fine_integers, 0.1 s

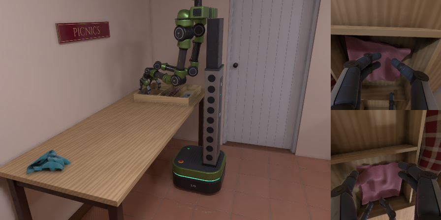R 485 -95 83, -18 7 -98, -98 1 18, 89, tips 0 -72 145, 12 34 147, -12 35 147. L 530 43 66, 0 -9 -100, 100 -6 1, 21, tips 0 20 145, 12 -18 146, -12 -18 147. Base. Camera -500 2111 726, 35 -87 -34, -93 -36 -3
48529,-9517,8282,21345,-21778,-2641,8946,0,-7210,14532,1152,3424,14662,-1151,3467,14662,53041,4319,6636,22350,21127,-914,2143,0,2019,14535,1152,-1822,14627,-1151,-1845,14656,0,0,0

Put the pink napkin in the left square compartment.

48573,-9510,8256,21345,-21778,-2641,8934,0,-7253,14474,1151,3361,14668,-1151,3516,14667,53602,4798,8562,22262,21229,-921,2227,0,2048,14531,1151,-1891,14625,-1151,-1916,14654,-3,0,-3
